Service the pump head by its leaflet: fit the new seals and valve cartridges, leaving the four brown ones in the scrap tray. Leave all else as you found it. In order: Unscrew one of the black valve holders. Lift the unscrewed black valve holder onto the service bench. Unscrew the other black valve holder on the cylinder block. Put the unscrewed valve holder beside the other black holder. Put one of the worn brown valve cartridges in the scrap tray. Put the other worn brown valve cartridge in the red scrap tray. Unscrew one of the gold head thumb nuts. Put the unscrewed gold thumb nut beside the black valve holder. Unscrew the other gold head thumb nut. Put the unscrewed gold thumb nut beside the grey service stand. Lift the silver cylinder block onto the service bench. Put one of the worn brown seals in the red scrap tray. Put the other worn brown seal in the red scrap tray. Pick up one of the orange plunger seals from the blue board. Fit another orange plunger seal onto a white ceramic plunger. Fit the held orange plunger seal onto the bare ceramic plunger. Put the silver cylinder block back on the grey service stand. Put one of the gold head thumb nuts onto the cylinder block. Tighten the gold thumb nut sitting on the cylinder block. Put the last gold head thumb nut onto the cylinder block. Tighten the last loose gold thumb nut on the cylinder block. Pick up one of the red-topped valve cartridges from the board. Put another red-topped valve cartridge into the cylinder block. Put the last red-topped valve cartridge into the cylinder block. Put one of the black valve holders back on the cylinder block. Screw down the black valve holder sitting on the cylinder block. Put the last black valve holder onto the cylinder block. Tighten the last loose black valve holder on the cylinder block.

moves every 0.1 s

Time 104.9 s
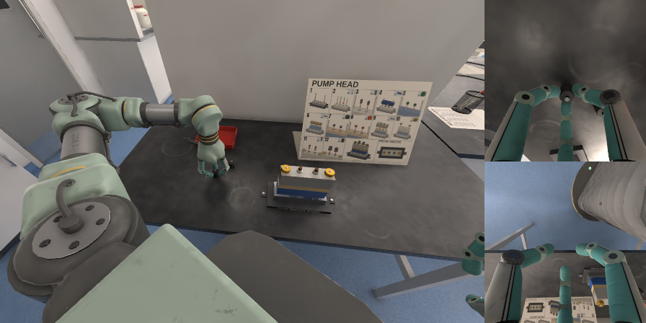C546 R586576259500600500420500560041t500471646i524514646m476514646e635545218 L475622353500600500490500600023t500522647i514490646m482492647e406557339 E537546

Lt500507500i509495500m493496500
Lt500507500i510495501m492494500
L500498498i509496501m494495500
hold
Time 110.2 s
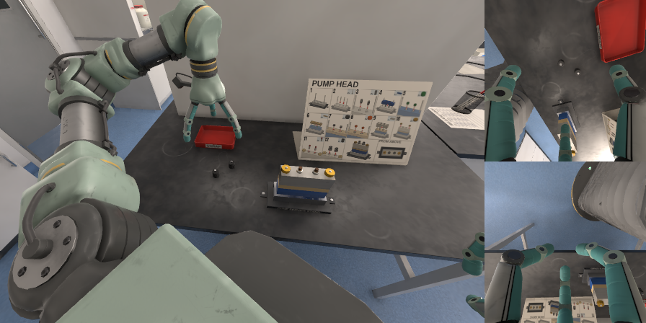C546 R586576259500600500420500560041t500471646i524514646m476514646e635545218 L478576357500600500490500599142t500582647i571459647m429459647e414541343 E537546

L507499496500501500500t500487500i492505500m508505500
L515500492500502500500i490506500m510506500
L528503487500503500500t500489500i491505500m510506500
L539506482500504500500t500494499i491505499m509505499
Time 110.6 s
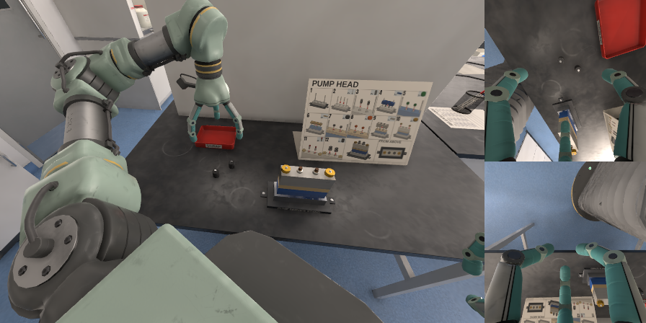C546 R586576259500600500420501560041t500471646i524514646m476514646e635545218 L482576355500600500492500600124t500570647i561465647m439465647e417541344 E537546

L552508477500505500500t500495500i491505500m510505500
L562510473500506500500t500495500i491505500m510506500
L570511470500507500500t500494500i490506500m511506500
L574512467500507500500t500493500i490505500m510506500
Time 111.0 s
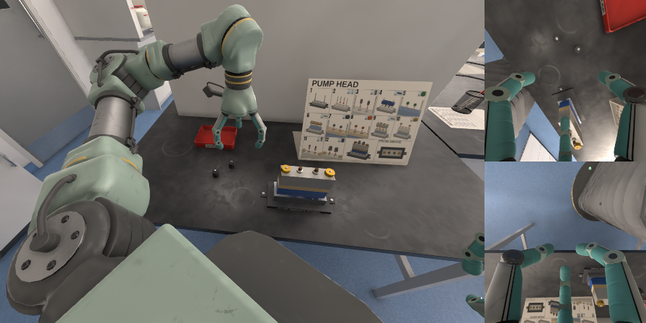C546 R586576259500600499420501560041t500471646i524514646m476514646e635545218 L501580348499600500498500600104t500563647i551471647m450471647e434541351 E537546

L575512466500507500500t500492500i490505500m510506500
L573511466500507499500t500492500i490506499m510506497
L570511467500507499500t500492500i490506496m510506494
L565512470500506499500t500492500i490506492m510506490
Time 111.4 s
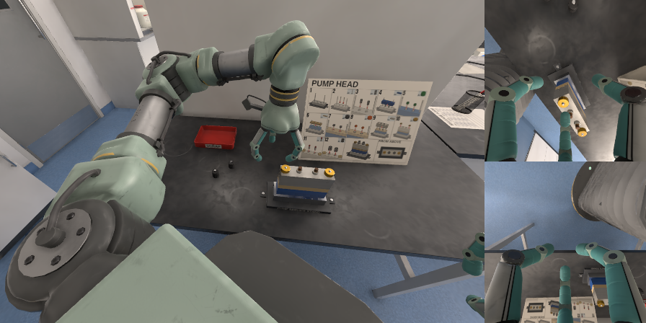C546 R586576259500600500420500560041t500471646i524514646m476514646e635545218 L524584338499600500506500600078t500553647i539478646m463479644e459543355 E537546

L553514475500505499500t500492500i489507487m511506489
L540516480500504499500t500489495i490506490m510506492
L523518488500503499500t500488491i491505493m510505495
L510518494t500488488i491505497m508505498
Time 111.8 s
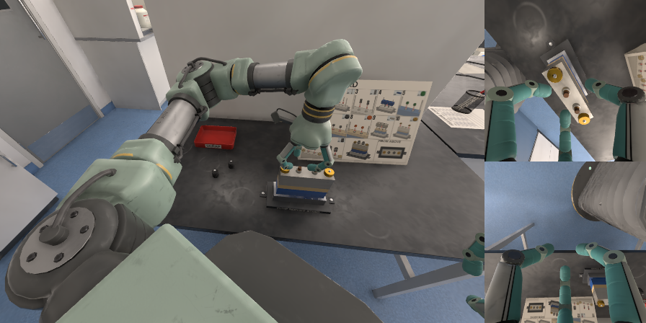C546 R586576259500600500420500560041t500471646i524514646m476514646e635545218 L539589331499600500511500599050t500540643i526485634m475486633e475546354 E537546

L502513498t500488490i490506499
Lt500490494i495503500m505503500
Lt500492497i496502500m504502500
Lt500495499i497502500m504502500
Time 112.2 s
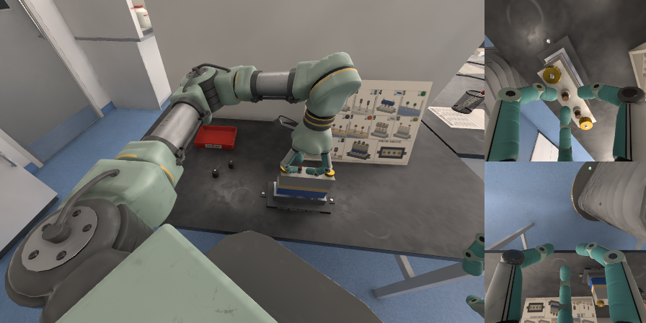C546 R586576259500600500420500560041t500471646i524514646m476514646e635545218 L540593330500600500511500599030t500527633i518490633m482490633e476548354 E537546

Lt500495500
Lt500496500i498501500
Lt500494500
Lt500495500
